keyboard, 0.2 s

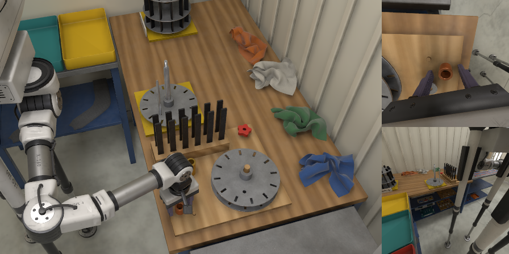R -39 1129 613, 0 100 0, -86 0 -52, 59. Base. Camera 1987, 0 77 64, 100 0 0

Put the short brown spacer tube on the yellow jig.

> f4
